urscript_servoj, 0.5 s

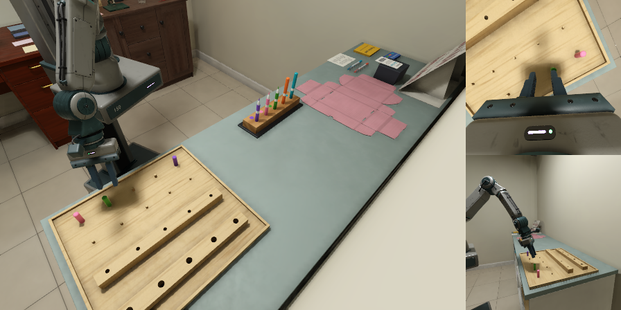R joints 15 36 -34 114 52 23 -42, 453 -367 100, 24 -24 -94, -71 -70 0, 29. Torso joints 517. Camera 942 -566 657, -30 61 -73, 89 46 2
servoj([0.2691, 0.6215, -0.6013, 1.9860, 0.9102, 0.3986, -0.7393])
rq_move(187)
set_torso([0.517])

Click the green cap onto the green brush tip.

servoj([0.4020, 0.6735, -0.5064, 1.9570, 0.9734, 0.3585, -0.8497])
